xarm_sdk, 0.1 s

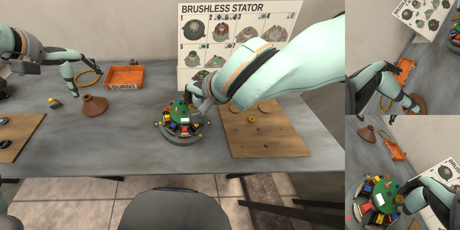R 429 -37 948, -1 0 -100, 90 44 -1, 18, tips 13 24 104, 20 54 106, 5 55 105. L 463 267 1004, 0 0 -100, -97 26 0, 81, tips 13 10 103, 18 -89 104, 3 -90 105. Base. Head 3 41. Camera 216 6 1230, 54 4 -84, 6 -100 -2
right.set_servo_cartesian([429.0, -37.3, 948.0, -179.6, 0.1, 115.9])
right.set_gripper_position(191)
right.move_thumb(12.7, 23.7, 103.9)
right.move_index(19.9, 54.0, 105.5)
right.move_middle(4.7, 54.8, 104.8)
left.set_servo_cartesian([463.3, 267.3, 1003.6, 179.9, -0.2, -104.9])
left.set_gripper_position(850)
left.move_thumb(12.8, 10.4, 103.3)
left.move_index(17.8, -89.1, 104.2)
left.move_middle(3.4, -89.6, 105.2)
base.move(0.0, 0.0, 0.0)
head.move(3.4, 41.3)

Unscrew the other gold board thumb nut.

right.set_servo_cartesian([429.4, -38.8, 947.6, -179.4, -0.6, 140.4])
right.set_gripper_position(35)
right.move_thumb(13.7, 39.2, 99.1)
right.move_index(18.3, 44.1, 102.5)
right.move_middle(5.4, 48.0, 101.8)
left.set_servo_cartesian([463.2, 267.4, 1003.6, 179.8, -0.1, -104.8])
head.move(3.4, 41.4)
